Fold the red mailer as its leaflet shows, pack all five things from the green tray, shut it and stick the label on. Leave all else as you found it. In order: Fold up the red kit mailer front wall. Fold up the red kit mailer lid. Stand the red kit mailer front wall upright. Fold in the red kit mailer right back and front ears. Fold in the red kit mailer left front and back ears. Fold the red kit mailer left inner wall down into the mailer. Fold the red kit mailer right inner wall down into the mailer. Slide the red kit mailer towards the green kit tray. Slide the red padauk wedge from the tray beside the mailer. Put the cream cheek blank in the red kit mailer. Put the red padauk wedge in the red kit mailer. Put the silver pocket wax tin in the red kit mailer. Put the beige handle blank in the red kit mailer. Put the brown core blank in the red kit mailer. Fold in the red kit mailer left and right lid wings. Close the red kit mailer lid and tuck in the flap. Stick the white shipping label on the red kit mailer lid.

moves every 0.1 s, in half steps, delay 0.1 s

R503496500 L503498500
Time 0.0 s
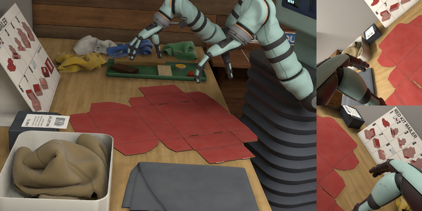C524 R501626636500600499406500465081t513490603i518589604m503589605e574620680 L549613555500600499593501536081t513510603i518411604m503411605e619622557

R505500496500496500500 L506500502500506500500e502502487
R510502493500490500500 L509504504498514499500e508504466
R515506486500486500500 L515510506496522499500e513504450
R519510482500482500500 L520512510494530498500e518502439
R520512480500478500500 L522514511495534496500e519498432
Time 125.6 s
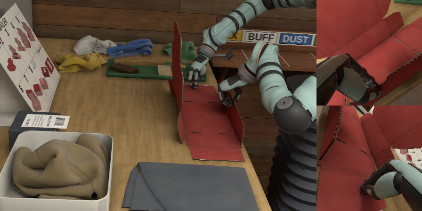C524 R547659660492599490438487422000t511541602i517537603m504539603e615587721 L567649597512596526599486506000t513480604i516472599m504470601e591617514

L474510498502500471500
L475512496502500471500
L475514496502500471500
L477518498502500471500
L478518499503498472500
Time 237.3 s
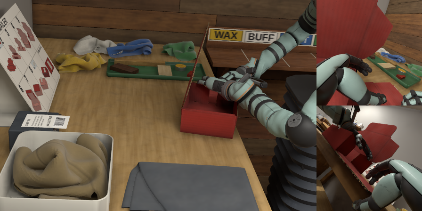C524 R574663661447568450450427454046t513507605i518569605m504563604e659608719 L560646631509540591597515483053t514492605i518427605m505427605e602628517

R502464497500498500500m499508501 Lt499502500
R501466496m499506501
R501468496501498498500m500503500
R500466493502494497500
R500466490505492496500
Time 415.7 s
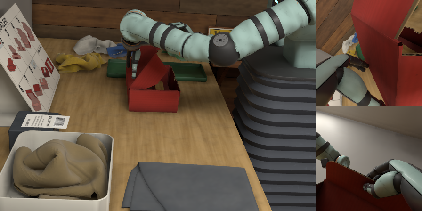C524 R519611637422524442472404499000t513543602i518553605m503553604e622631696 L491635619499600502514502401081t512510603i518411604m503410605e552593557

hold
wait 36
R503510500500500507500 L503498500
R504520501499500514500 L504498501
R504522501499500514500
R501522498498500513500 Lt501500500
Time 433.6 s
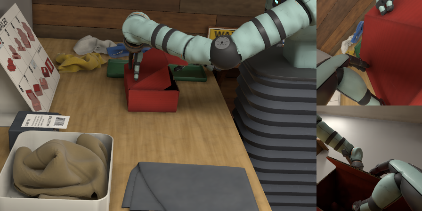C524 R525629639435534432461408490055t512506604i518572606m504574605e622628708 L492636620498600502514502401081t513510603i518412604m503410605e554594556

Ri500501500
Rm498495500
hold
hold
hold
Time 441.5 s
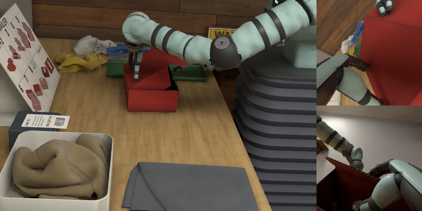C524 R525630639435534432461408490055t512506604i518573605m504574606e622628708 L492636620498600502514502401081t513511603i518411604m503410605e554594556

R501494506512492507500 L504500501
R501490508517492508500 L503500500
R504488508520492507500
R510490507518490506500m500501500
R517488508516490499500
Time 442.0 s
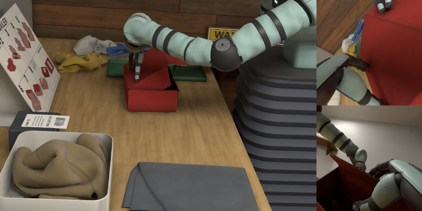C524 R524628641438540433467409476054t512506604i518573605m503572605e616625718 L493637620498600502517502401081t513511603i518411604m503410605e554595555

R522488507516490492500
R525492506516490489500
R527494508516490489500 Lt501500500
R528494509514490488500
R527496508514490488500
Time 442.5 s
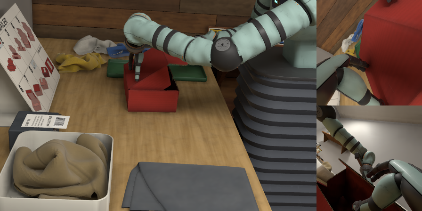C524 R530627643447554435465416459055t512506604i518573605m503573605e611617732 L493637620498600502517502401081t512511603i518411604m503410605e554595555

R521498506510492493500
R515500504506494495500
R509498502 Lt501499500
hold
hold
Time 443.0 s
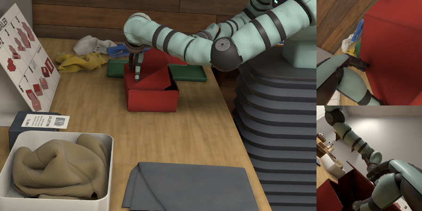C524 R535627645455563436462422450055t512506604i518573605m503573605e607610741 L493637620498600502517502401081t512511603i518411604m503410605e554595555

Lt502499500
hold
Lt502499500
Lt502498500
Lt502497501
Lt502496501
Lt503495502
Lt503494502
Lt503493502
Lt503495501
hold
Lt503498500
hold
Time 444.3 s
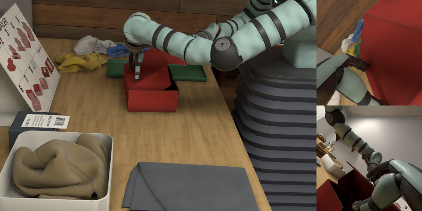C524 R535627645455563436462422450055t512506604i518573605m503573605e606610741 L493637620498600501516502401081t512508603i518411604m503410605e554595555

hold
Lt503499500
hold
Lt504499500
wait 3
R501506498503498500500
R501512498504496498500
R501516498
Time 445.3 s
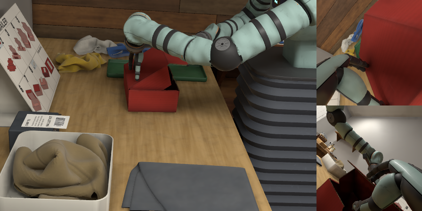C524 R535628645456563437462423449055t512506604i518573605m503573605e606610741 L493637620498600501516502401081t513508603i518411604m503410605e554595555

R501518498
R501518498499500502500
R500518497
R495518496497502500500m501499501
R492518497496504502500 Lt502499500
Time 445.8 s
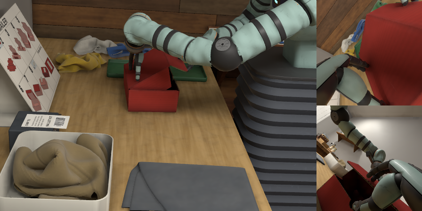C524 R535633644456563436463422449055t512506604i518573605m503574605e607612739 L493637620498600502516502401081t514507603i518411604m503410605e554595555

R494514495498506503500m500498501
R494514495498506503500 Lt501499500
R491514496498504503500
R491512496496504502500 Lt500499500
R491512496497506500500
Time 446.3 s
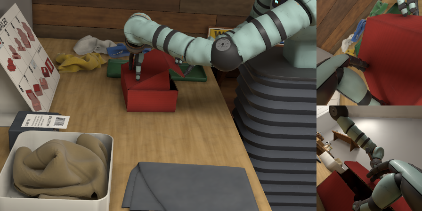C524 R532638644451559435464419454055t512506604i518573605m504573606e610617733 L493637620498600502516502401081t515506603i518411604m503410605e554595555

R491508496499504502500m499499500 L503498500t499500500
R495502496499502502500
Rm499500500
hold
R500500500 Lt499501500
hold
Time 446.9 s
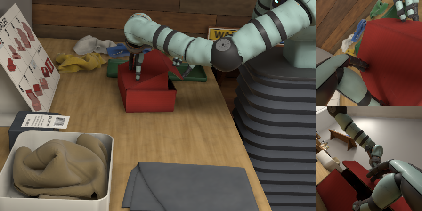C524 R531639643449557435463418456055t512506604i518573605m504573605e612619730 L493637620498600502517502401081t514507603i518411604m503410605e554596555

Lt499502501
Rm499499500 L501498498t499503500
hold
hold
L501498498t500501500
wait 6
Rm499498500
hold
hold
hold
Li500501500
hold
hold
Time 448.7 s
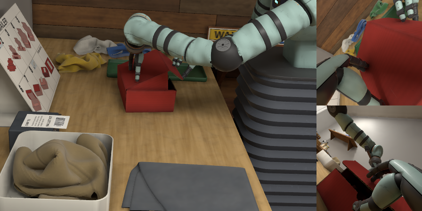C524 R531639643449557435463418456055t512506604i518573605m503573605e612619730 L493637620498600502517502401081t513511603i518411604m503410605e554596555

hold
Li500502500
Li500504501
Li500505501
Li500506501
Li501506502
Li501506502
Li501507502
Li500508502
Rm499499500 Li500508502
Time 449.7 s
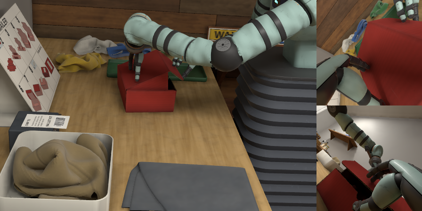C524 R531639643449557435463418456054t512506604i518573605m503572605e612619730 L493637620498600502517503401081t513511603i518416605m503410605e554596555

Li500507501
hold
Rm499500500 Li501504500
hold
hold
Rm500501500
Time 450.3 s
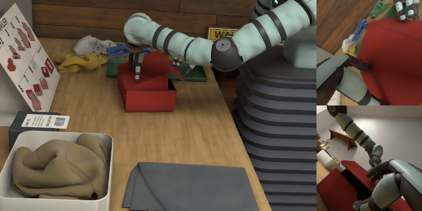C524 R531640643449557435463418456054t512506604i518573605m503572605e612619730 L493637620498600502517503401081t513511603i517421606m503410605e554596555

hold
Li501503501
hold
hold
Rm500501501
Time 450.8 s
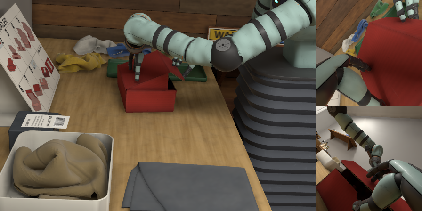C524 R531639643449557436463418456055t512506604i518573605m503573605e612619730 L493637620498600502517503401081t513511603i517421606m503410605e554596555

Rm501501501
hold
Li501502500
Rm500499500
Li500501500
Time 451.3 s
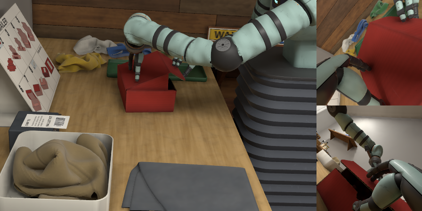C524 R531640643449557436463418456055t512506604i518573605m504574605e612619730 L493637620498600502517503401081t513511603i518421606m503410605e555596555

hold
hold
Rm499499500
Rm499498500
hold
hold
R501498498
hold
hold
hold
hold
hold
Rm500498500
hold
hold
hold
Li501501500
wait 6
Li500502500
hold
Li500502501
Li500502501
hold
hold
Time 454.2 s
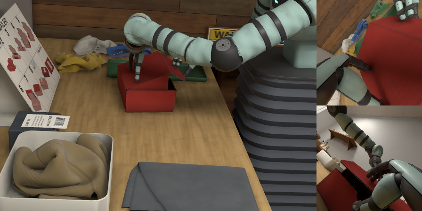C524 R531639643449557436463418456055t512506604i518573605m504573605e612619730 L493637620498600502517502401081t513511603i518422606m503410605e554596555

Li500501500
Li500502500
Li500501500
Li500499500
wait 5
Li500499499
hold
Rm499500499 Li500498499
L503498500i500498500
Li500493499
Rm499499500 Li500492499
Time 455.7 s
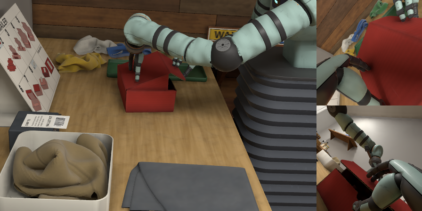C524 R531639643449557436463418456055t512506604i518573605m503573605e612619730 L493637620498600502517502401081t513511603i517420606m503410605e555596555

hold
Rm500499501 Li500497499
hold
hold
L500496500500494500500
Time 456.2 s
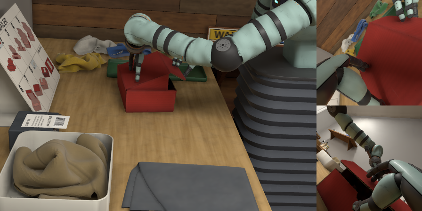C524 R531639643449557436463418456055t512506604i518573605m503573605e612619730 L493638620498600502517502401081t513511603i517413605m503410605e555596555

L497494500500488500500
L494492501497480500500
L492490504496476499500
L492492504496474499500
L492494501496472499500
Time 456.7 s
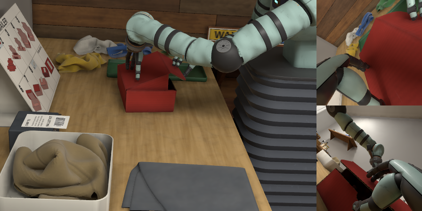C524 R531639643449557436463418456055t512506604i518573605m503573605e612619730 L492636620499600500530500405081t513511603i517414605m503410605e555596555

L490496497495474496500
L489500494494474495500
Rm501498500 L489502494492474497500
Rm501498500 L489500494492474497500
Rm501498501 L490498493492474494500
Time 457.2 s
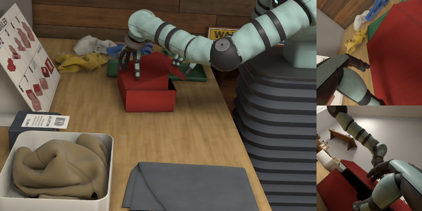C524 R531639643449557435463418456055t512506604i518573605m503573605e612619730 L489637620503600494553494416081t513511603i517414605m503410605e554596557

L490498493492476494500
L492500494489478492500
Rm499499500 L494504495488478489500
L494504495487480488500
L494506495485482486500e480470527
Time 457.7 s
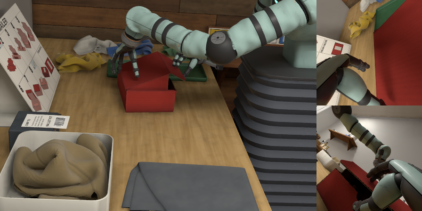C524 R531639643449557436463418456054t512506604i518573605m504573606e612619730 L486637618513598487570482431081t513511603i517413605m503410605e552593561

L494508495485488484500
L498508499484494481500
R503488500499498502500 L504508501483500482500e481458548
R504474501 L509508502483506482500
R504464501499496502500m500500499 L510502503490508487500
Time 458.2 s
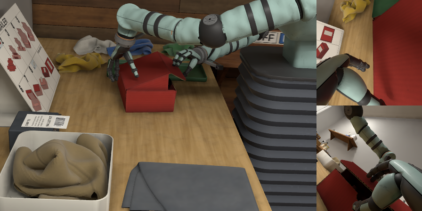C524 R531639643449557435464418456054t512506604i518573605m503572606e612619730 L486640617530592474571460442081t513511603i517413605m503410605e546583572

R503460500499494502500 L513498502496506495500e495488506
R503460500 L510496500500504500500
R503464500500496500500m500501500
R503476500
hold
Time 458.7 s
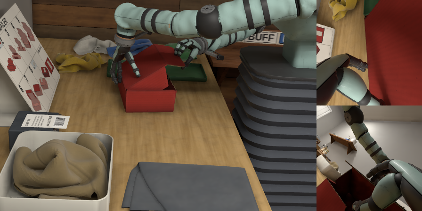C524 R531629644451556433466417455054t512506604i518573605m503572605e608615736 L488641618534589468566454441081t513511603i517412605m503410605e545580575

hold
hold
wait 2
L504496498
R502496497
hold
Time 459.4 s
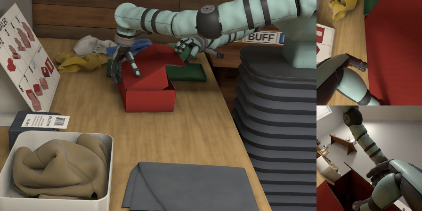C524 R531628644452556433466417455055t512506604i518573605m503573605e608614736 L488641618534589469566454441081t513511603i517412605m503410605e545580575

hold
R501498498
Li501498499
hold
Lt501500499
Lt501500500i501497499
hold
Lt500500501
hold
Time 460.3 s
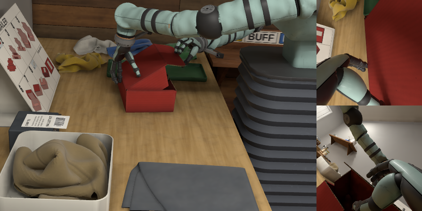C524 R531628644452556433466417455055t512506604i518573605m503573605e608614736 L488641618534589469566454441081t513511603i518411604m503410605e545580575

Li500501500
R504504501500498500500
R506514502
R507522500499500502500 Le498492499
R507526498496500502500 Li500497499
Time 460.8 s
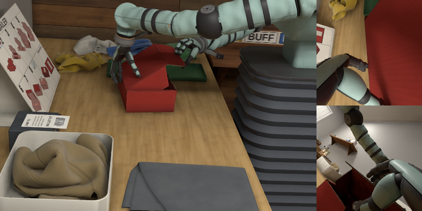C524 R531629644452556432466417455055t512506604i518573605m503573605e608614736 L488641618534589469566454441081t513510603i518413605m503410605e545580575

R502528497496500502500
R496524495498500503500 Li500497499
R492522497498500503500m500498500
R490520497496500502500 Li500499500
R486516495497498500500 L503498500498500499500i500501500
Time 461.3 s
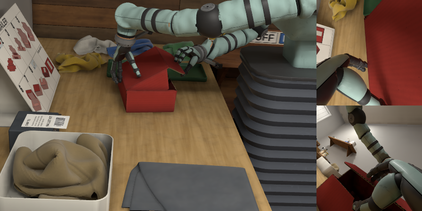C524 R531637644451552430469415458055t512506604i518573605m504574605e611618731 L488641618534589469566454441081t513510603i518410604m503410605e545579575

R486512495499496502500m500498501
R488512496499496502500 L504496498
R487512498500496500500m499498501 L504496498502500501500
R485510496501496498500
R485508496505496496500 L504498498502500501500
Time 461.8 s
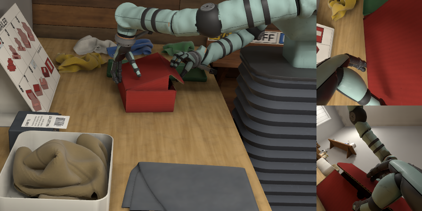C524 R527641643452549427472413460055t512506604i518573605m504574606e607620728 L489641618534588468566453441081t513510603i517410604m503410605e545579574

R485508496505494496500 L504498498503500502500i501502501
R485508496505492496500
R487506498505492496500 L504498498502500501500i502503501
R490504500505496496500t500500501 L504498498502500501500
R491502498504498498500m498498500 Li503504501
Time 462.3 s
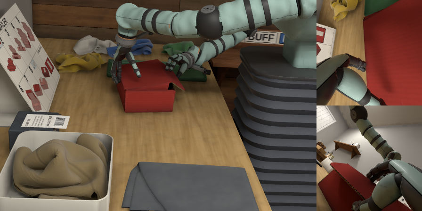C524 R524644643458553426473415455056t513505604i518573605m504573605e599618730 L488641618533590470567455441081t513510603i516409603m503410605e545580572

R492502497 L506498499502502501500i504505502
R494500495t499503500 Li504507502
Rt499504500i500497500m499498500 Li504509503
Rt499509500i500494500m500497500 Li504511503
Rt499513500i500492500m500496500 Li505513504
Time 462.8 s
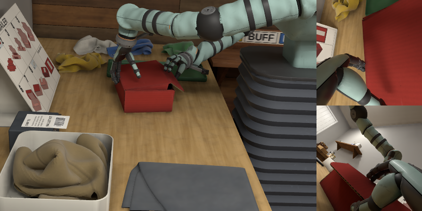C524 R523645643459554426473416454058t514503604i518572605m504574605e597617730 L488641617532590470568457441081t513511603i515408602m503410605e545580571

Rt499510500i500495500 Li505515504
Rt499506500i499500500m499497500 Li505515504
Rt498502500i500503500 Li505516504
Rt498500500i500504500m498497500
Rt498500500 Li506513503
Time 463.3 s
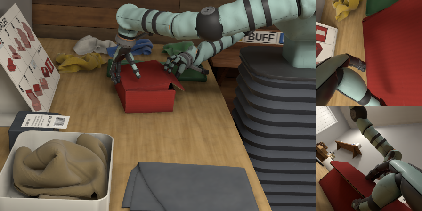C524 R523645643459553426473416454051t515507604i517566605m505576605e598617730 L488641617532590470568457441081t513510603i515413604m503410605e545580571

Rt498500500i500502500m499497500
Ri500502500 Li506510502
R498500496 Li507510502
Rt499501500m498498501
Ri500501500
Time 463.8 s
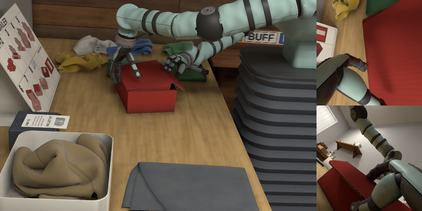C524 R523645643459554426473416454058t514503604i518571605m505576604e598617730 L488641617531590470568457441081t513510603i516416605m503410605e545580571

hold
Rt498501501 Li506510502
hold
Rt498503501 Li507511502
Rt499509500i500497500m498497501
Rt499514500i500494500m499496501
Rt499519499i500490499m499493500
Rt499514500i500494500
Rt498506500i500499500m499494500
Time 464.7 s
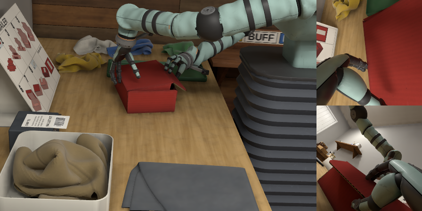C524 R523645643459553426473415454052t515507604i518566605m505576605e598617730 L488641617531590470569457441081t513510603i518416605m503410605e545580571

Rt497502500i500501500m499495500
Rt496500500i500502500m499496500
Rt496500500i500503500
Rt497500500i500503500
Rt497500500m498497501
Ri500502500
Rm498498501 Li505510502
hold
Ri500501500
